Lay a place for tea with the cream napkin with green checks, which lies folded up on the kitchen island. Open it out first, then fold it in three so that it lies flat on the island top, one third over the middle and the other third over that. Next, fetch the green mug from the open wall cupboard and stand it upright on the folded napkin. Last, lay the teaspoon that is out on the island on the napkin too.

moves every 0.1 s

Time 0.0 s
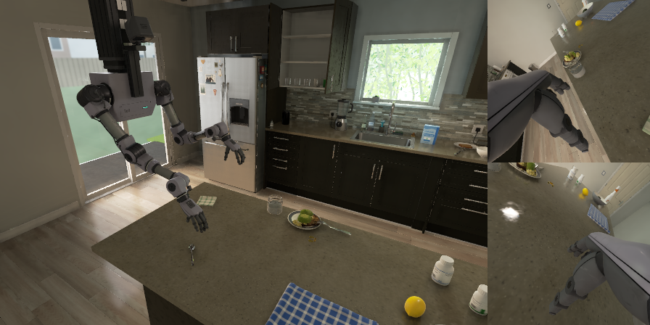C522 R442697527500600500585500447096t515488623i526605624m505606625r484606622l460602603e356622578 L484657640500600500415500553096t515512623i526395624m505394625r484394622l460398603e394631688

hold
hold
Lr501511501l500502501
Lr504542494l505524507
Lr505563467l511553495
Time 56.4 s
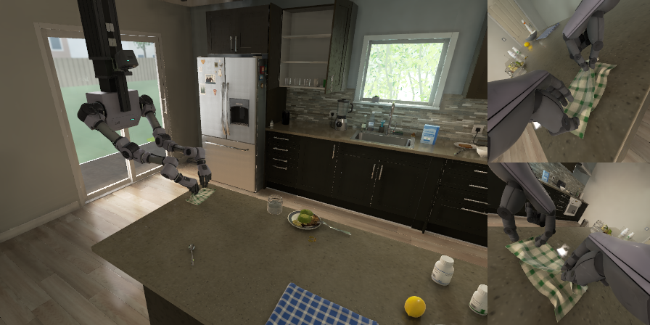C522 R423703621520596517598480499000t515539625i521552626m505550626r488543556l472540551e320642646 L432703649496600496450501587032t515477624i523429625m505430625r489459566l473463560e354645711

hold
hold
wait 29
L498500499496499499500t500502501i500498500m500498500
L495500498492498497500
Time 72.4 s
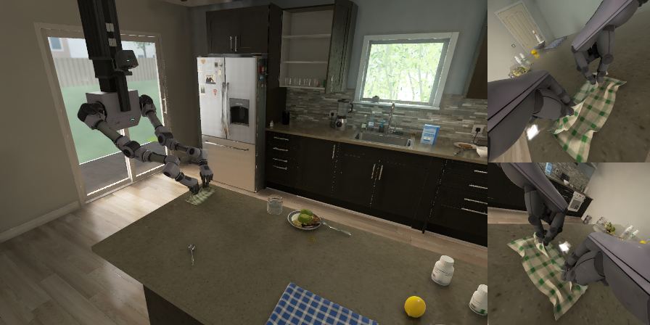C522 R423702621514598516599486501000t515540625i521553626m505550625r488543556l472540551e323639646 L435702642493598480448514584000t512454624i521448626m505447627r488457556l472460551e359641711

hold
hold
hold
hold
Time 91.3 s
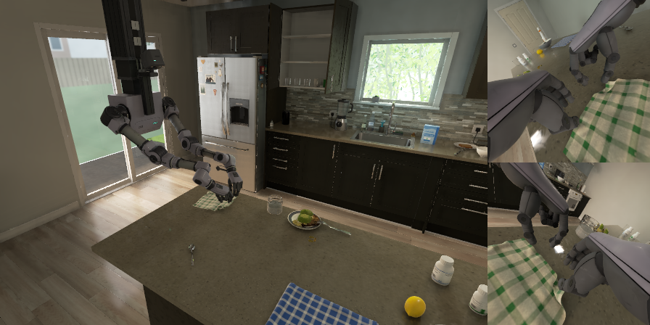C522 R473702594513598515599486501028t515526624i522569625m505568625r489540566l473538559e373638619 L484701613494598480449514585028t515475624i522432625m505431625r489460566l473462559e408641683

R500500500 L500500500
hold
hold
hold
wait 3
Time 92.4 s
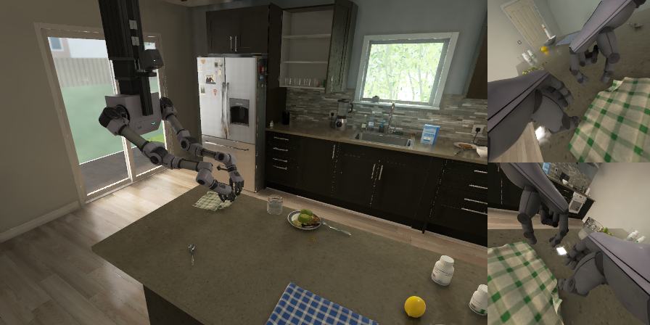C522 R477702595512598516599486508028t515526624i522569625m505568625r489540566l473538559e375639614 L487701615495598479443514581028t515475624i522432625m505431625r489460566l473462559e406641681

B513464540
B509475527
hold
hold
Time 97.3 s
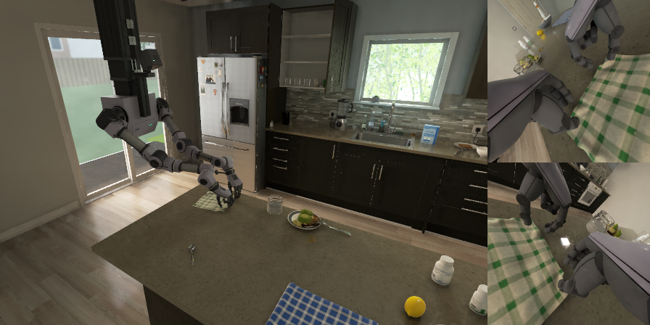C522 R473708590501600501599499517031t515524624i523570625m505570625r489540566l473538559e376642609 L485709620500600499439501579031t515476624i523430625m505430625r489460566l473462559e401641672

R500509500 L501506499
R500508500 L500505500
R500505499 L500504500
R500502500
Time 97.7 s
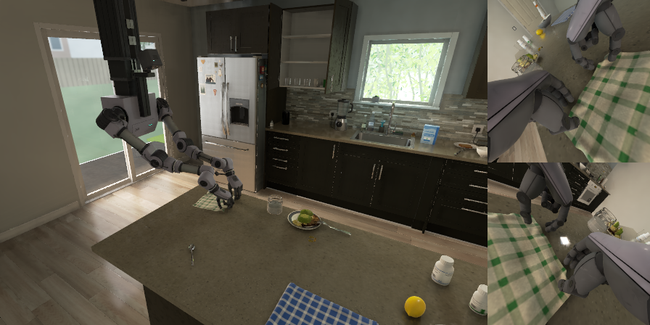C522 R473710590500600501599499516031t515524624i523570625m505570625r489540566l473538559e376642609 L485711620500600499439501579031t515476624i523430625m505430625r489460566l473462559e402641672

hold
hold
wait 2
R500501500 L500501500
hold
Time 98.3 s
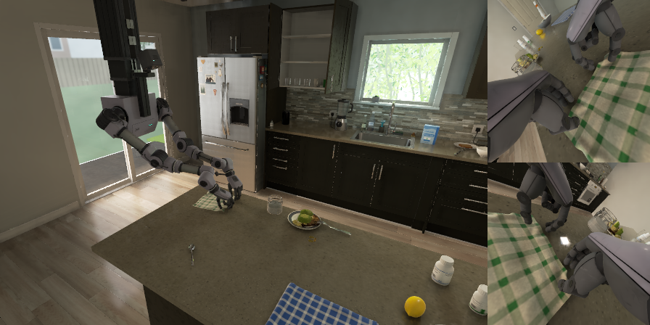C522 R473711590500600501599499516031t515524624i523570625m505570625r489540566l473538559e376642609 L485711620500600499439501579031t515476624i523430625m505430625r489460566l473462559e402641672

R500502500 L500502500
L500502500
R500502500 L500502500
L500502500
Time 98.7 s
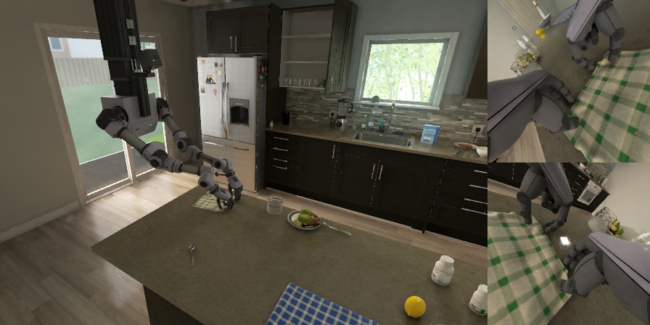C522 R473712590501600501599499516031t515524624i523570625m505570625r489540566l473538559e376641609 L485712620500600499439501579031t515476624i523430625m505430625r489460566l473462559e402640672

R500501500
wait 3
R500501500
Lt499500500
R499502500
Rt500501501
L500502500
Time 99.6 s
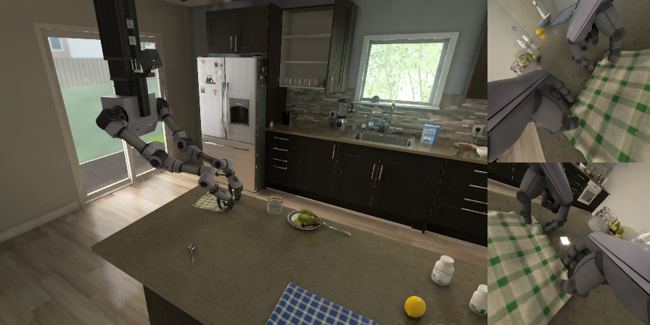C522 R473712590500600501599499516031t515524624i523570625m505570625r489540566l473538559e376641609 L485712620500600499439501579031t515476624i523430625m505430625r489460566l473462559e403640672

hold
Rt499500500
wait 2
Rt500505500i500497500m500497500 L499502501t500497500i500502500m500504500
R498502500501499500500t500506500i500496500m500495500 L498501502t500495500i500504500m500505500
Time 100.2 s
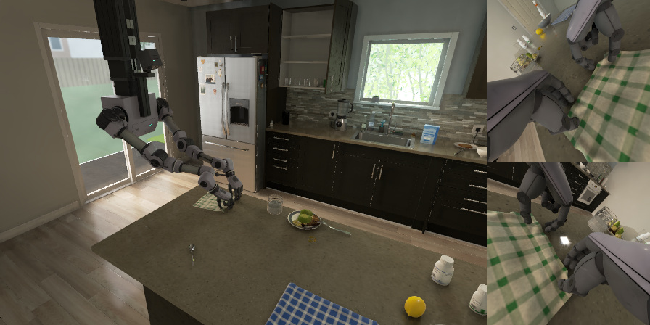C522 R473712590500600501599500516028t515525625i522568625m505568625r489540566l473538559e376641609 L485712620500600499439501579029t515476624i522431625m505432625r489460566l473462559e403640672

R497502500i500496500 L498501502m500505500
R497502500t500506499i500496500m500495500 L498501502t500495500i500504500m500505500
R497502500t500505499i500496500m500495500 L498501502t500495500i500504500m500505500
R497502500t500505500i500496500m500495500 L498501502i500504500m500505500
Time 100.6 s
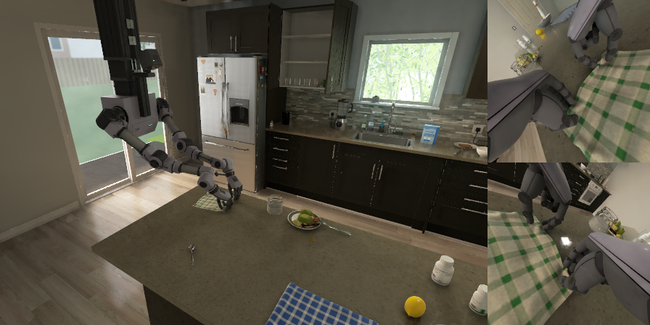C522 R472712590500600501599500517016t515532624i522563625m505562625r489540566l473538559e376642609 L485712620500600499439501579018t515470624i522436625m505439626r489460566l473462559e401641673

R497501500i500496500m500495500 L498502502t500496500i500504500m500505500
R497501500t500503500i500495500m500495500 Lt500495500i500504500m500505500
R497502500t500505500i500495500m500495500 L498502502t500495500i500504500m500506500
R497502500i500495500m500495500 L498502502t500494500i500504500m500506500
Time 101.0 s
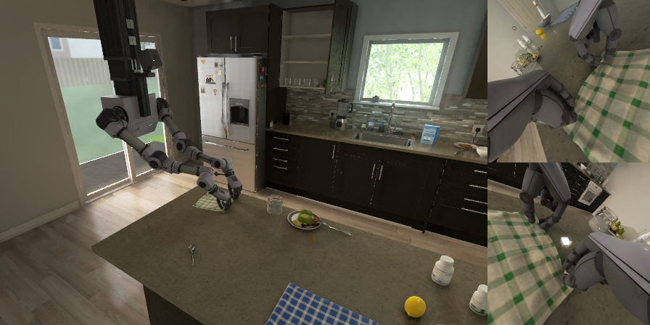C522 R471712590500600501599499517007t515535624i521558625m505557625r489540566l473538559e375643609 L484712621500600499439501579010t515467625i522441625m505444626r489460566l473462559e401642673

R497502500t500504500i500495500m500495500 L498502502t500494499i500504500m500506499
R497502500t500505500i499495500m500495500 L498502502t500493499i500504500m500506499
Rt500505500i499494500m500495500 Li500505500m500505500
Rt500506500i499493499m500495500 L499501501t500495500i500505500
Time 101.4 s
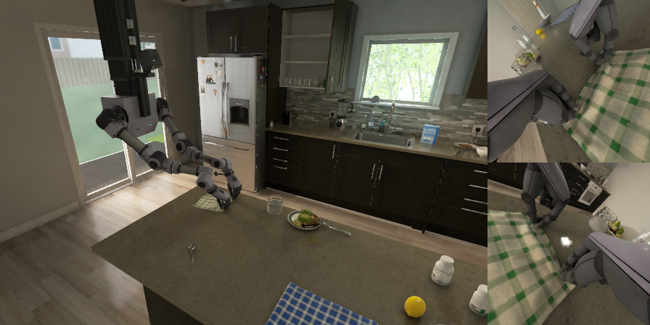C522 R471711590500600502599499517000t515539625i521554627m505551626r489540566l473538559e374644610 L484712621500600499439501579000t515461624i521446626m505452626r489460566l473462559e400643674

Rt500507499i499493498m500495499 Lt500495500i499506500
Rt501509497i499493498m500495498 Lt500494500i499506499
Rt502522492i499488495m500489494r500500498l500500498 Lt500493499i499506498
Rt504532486i499483493m500484491r500500497 Li500502499m500502499
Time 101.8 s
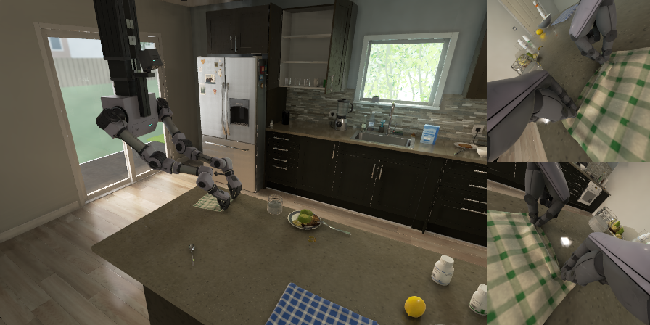C522 R471711590501600501599499517000t515540625i520548625m505550626r489540565l473538558e374644610 L484711622500600499439501579000t515459626i521450626m505451626r489460566l473462559e400644674

Rt504533484i499485493m500483490r500500497l500500497 Lt501485495i499508497m500508496r500500499l500500499
Ri499485493r500500497 Lt503475489i499514495m500513493r500500497l500500497
Rt505533484r500500497l500500498 L499502500t504468484i499518492m500516490
Rr500500497l500500498 Lm500512492r500500497l500500497
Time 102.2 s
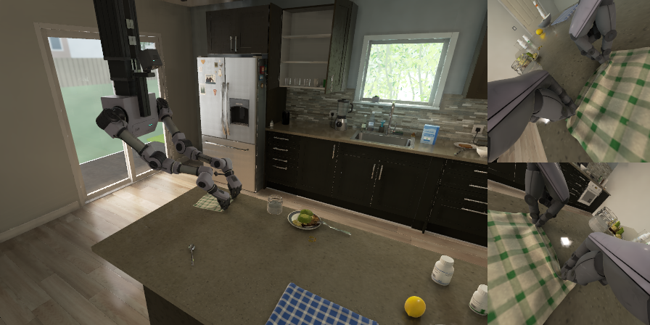C522 R471711590501600501599499517000t514541625i520548625m505550626r489540561l473538555e374644610 L484712622500600499439501579000t515456624i521449626m505456624r489460563l473462557e400644674

Rr500500497l500500498 Lr500500497l500500498
Rr500501497l500501498 Ll500500498
Rl500501498 Lr500500497l500500498
Rr500501498l500501498 Ll500499498
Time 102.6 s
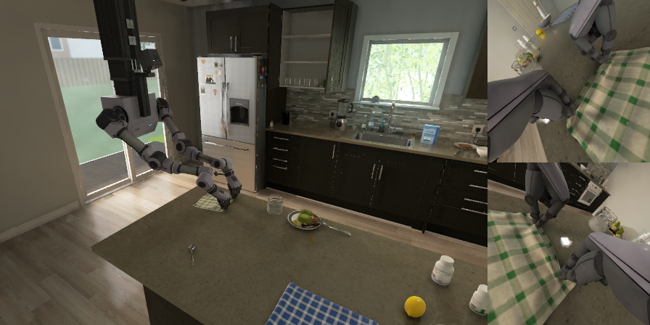C522 R471711590501600501599499517000t514541625i520548625m505550626r488541557l473539553e374644610 L484712622500600499439501579000t515456624i521449626m505456624r489460560l473462554e400643674

Rr500501498l500501498 Lr500499497l500499498
Rr500501499 Lr500499497l500499498
Rr500501499l500501499
Lr500499498l500499499
hold
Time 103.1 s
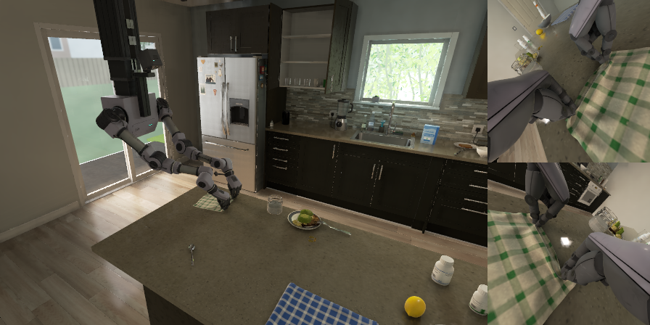C522 R471711590501600501599499517000t514541625i520548625m505550626r488543556l472540551e374644610 L484712622500600499439501579000t515456624i521449626m505456624r488458556l473461552e400643674

Lr500498499l500499499
Lr500499500
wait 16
R498497499502500498500 L498496501497500500500
R496492499505501494500 L498491502492500500500
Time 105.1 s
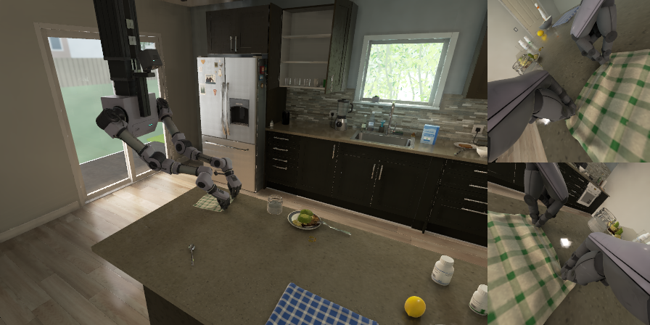C522 R470710590503600503599497517000t514541625i520548625m505550626r488543555l472540551e373645609 L483710622500600495439503579000t515456624i521449626m505456624r488457556l472460551e399644674

R495488500507501490500 L497488503488500498500
R495487500509500487500 L497486504485500496500
R495487499509500485500 L496487505483499495500
R495488499508500485500 L497488504483499495500
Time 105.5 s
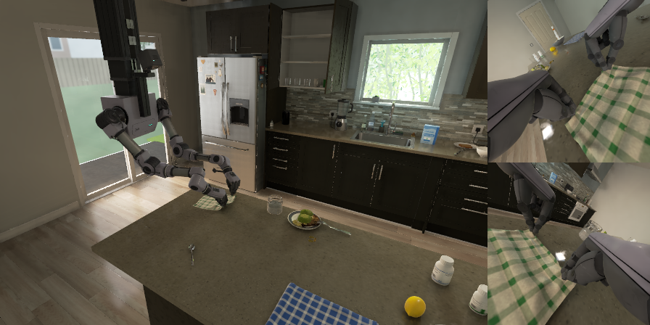C522 R469705590522596515596476514000t514541625i520548625m505550626r488543555l472540551e364653609 L482705622506596473439525576000t515456624i521449626m505456624r488457556l472460551e392652680

R496492500506500490500 L498493503489500497500
hold
L501499499t500501500i500500499m500493501r500501503l500501503
Lr500502506l500502505
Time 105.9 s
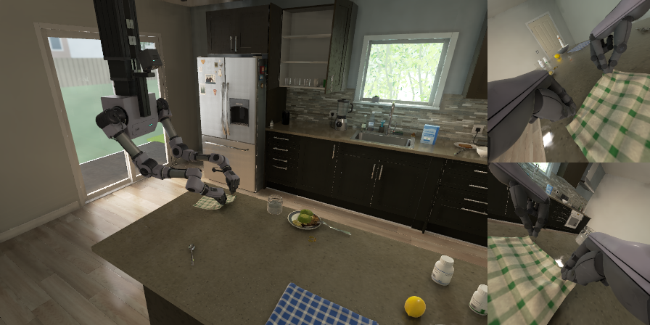C522 R469703590528594519594470514000t514541625i520548625m505550626r488543555l472540551e360655609 L482703623508594468440530574000t515456624i521448626m505456624r488457556l472460551e390655684

Lt500501500r500502507l500502506
Lt502483493i499512496m500504497r500501502l500500501
Lt501485494i499511496m500505498r500500497l500500498
Lt500495498i499507498m500500501r500500497
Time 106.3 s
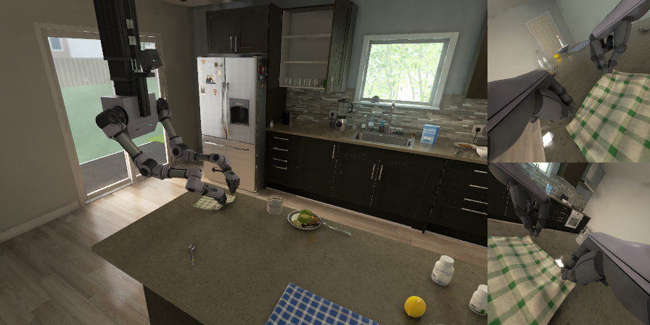C522 R469703590528594519594470514000t514541625i520548625m505550626r488543555l472540551e360655609 L482703623507594468440530574000t515454624i521446626m505454623r488459560l473462554e390655684

Lt500501500i500504499m500496502r500499497l500499498
Li500503499r500499500l500499500
Lr500500502l500500502
Lt499499499r500501504l500501503
Lt499498499m500498501
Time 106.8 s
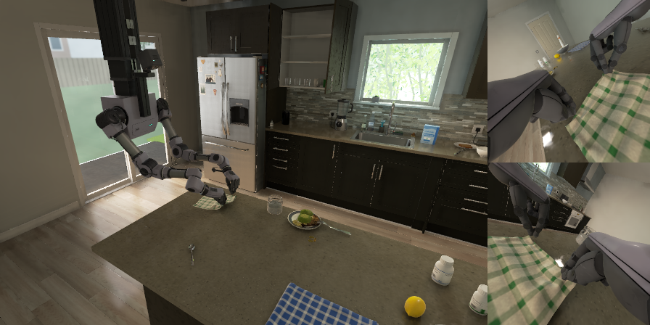C522 R469703590528594519594470514000t514541625i520548625m505550626r488543555l472540551e360655609 L482703623507594468440530574000t516456624i521446626m505452624r489459561l473462555e390655684

Lt500498499r500500501
Lt500498499
Lr500500499l500500499
Lr500500499
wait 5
Lt500499499l500499500
Li500503499m500497501
hold
hold
Li500502499
Lt500498499m500499501
hold
Lt500498499
hold
Lm500501500
hold
hold
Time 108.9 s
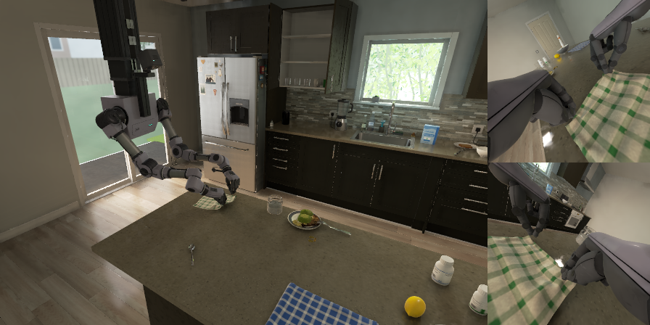C522 R469703590528594519594470514000t514541625i520548625m505550626r488543555l472540551e360655609 L482703623507594468440530574000t515458623i521447625m505451625r489459561l473461555e390655684

hold
hold
Lt500497499
hold
Lm500501499
hold
Li500502499
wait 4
Li500503500
hold
hold
hold
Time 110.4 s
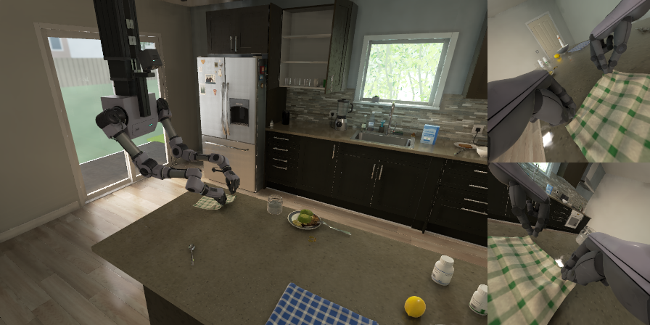C522 R469703590528594519594470514000t514541625i520548625m505550626r488543555l472540551e360655609 L482703623507594468440530574000t515458623i521448626m505451625r489459561l473461555e390655684

hold
hold
hold
hold
hold
hold
hold
Lm500501500
hold
hold
hold
hold
Lm500501499
hold
hold
hold
hold
hold
hold
hold
hold
hold
hold
hold
hold
Lt501496500
hold
Lt501496499
hold
hold
hold
hold
hold
Lt500497499
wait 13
R501500501
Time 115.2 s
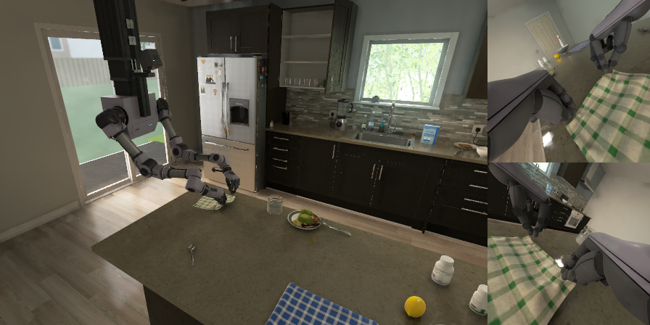C522 R469703590528594519594470514000t514541625i520548625m505550626r488543555l472540551e360655609 L482703623507594468440530574000t515457624i521447626m505451625r489459561l473461555e390655684

R502500503 B500497500
R503500507 B500493500
R503500508 B500490500
R503500508 B500490500
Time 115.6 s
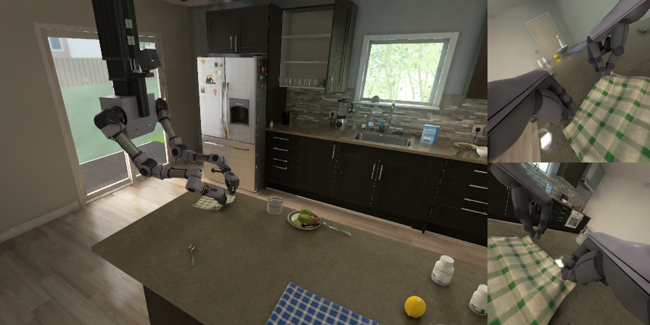C522 R469703590528594519594470513000t514541625i520548625m505550626r488543555l472540551e360655608 L481703620507594468440530574000t515457624i521447626m505451625r489459561l473461555e389655681

R503500508 Li500502499 B500491500
R502500505 B500495500
hold
hold
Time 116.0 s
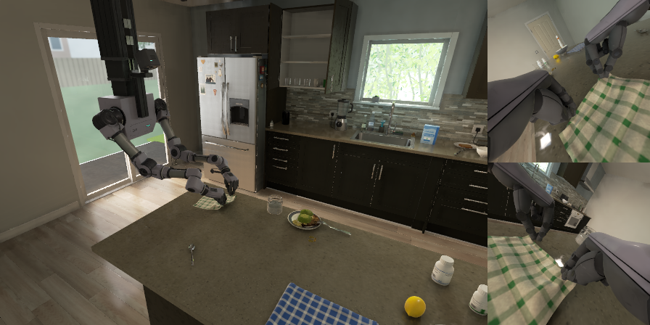C522 R469703590528594519594470514000t514541625i520548625m505550626r488543555l472540551e360654607 L480703618507594468440530574000t515457624i521447626m505451625r489459561l473461555e388655679

hold
hold
hold
hold
hold
hold
hold
hold
hold
Li500503499
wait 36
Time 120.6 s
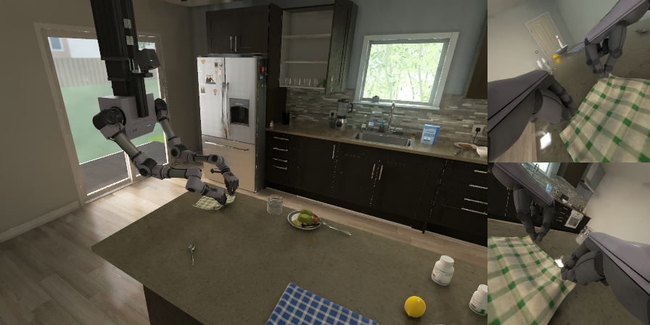C522 R469703590528594519594470514000t514541625i520548625m505550626r488543555l472540551e360654607 L480703618507594468440530574000t515457624i521447626m505451625r489459561l473461555e389655679

L500500497502500501500t500498499i500502499m500501500
L501501494505501503500t500506500i500495501m500493501r500500501l500501501
L502501490507502504500t500516501i501485501m500490500r500501504l500501503
L503500489508502505500t500520500i502482501m500485500r500501505l500501504
